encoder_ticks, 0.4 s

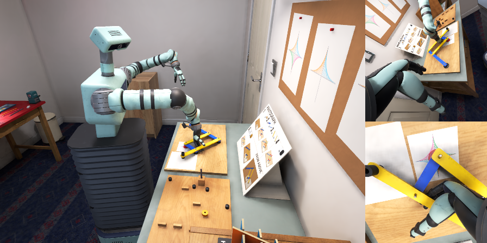R joints 98 23 -115 81 106 -81 -2, 500 -130 38, 29 -82 -48, -8 48 -87, 43, tips 6 -9 103, 19 48 105, 4 46 104. L joints 20 85 5 106 139 -93 -9, 419 370 273, 0 0 -100, -50 87 0, 81, tips 13 10 103, 18 -89 104, 3 -90 105. Torso joints 246. Base. Camera 348 -1105 734, 5 88 -46, 100 -8 -5
3158,2314,742,2964,3250,1130,2030,43,6,-9,103,19,48,105,4,46,104,2273,3013,2105,3259,3635,993,1949,81,13,10,103,18,-89,104,3,-90,105,246,0,0,2048

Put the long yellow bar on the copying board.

3152,2320,748,2962,3249,1137,2016,43,6,-7,104,18,47,105,3,51,106,2279,3013,2100,3257,3635,992,1950,81,13,10,103,18,-89,104,3,-89,105,246,0,0,2048
